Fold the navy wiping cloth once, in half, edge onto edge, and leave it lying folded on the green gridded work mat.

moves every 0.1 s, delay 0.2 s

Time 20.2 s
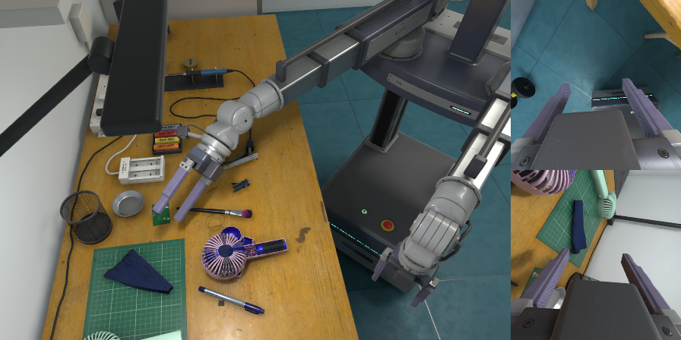C551 R454673359445543429474410466080e507646421 L573708335500600500422500563080e589646354

hold
hold
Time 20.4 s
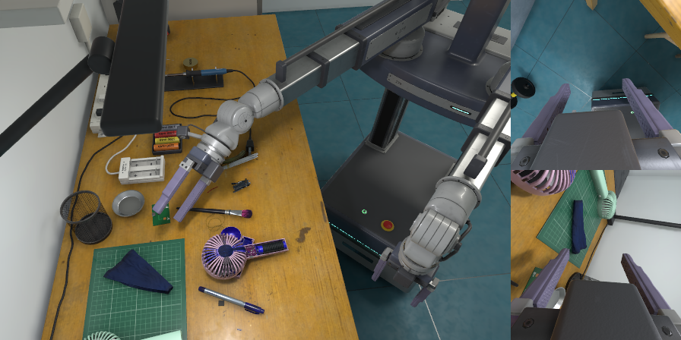C551 R454673359445543429474410466080e507646421 L573708335500600500422500563080e589646354

hold
hold
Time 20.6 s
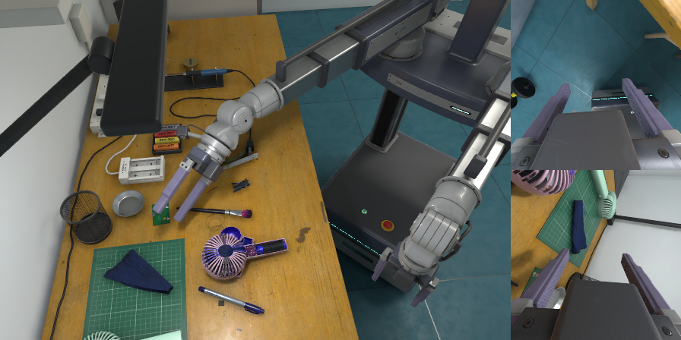C551 R454673359445543429474410466080e507646421 L573708335500600500422500563080e589646354

done
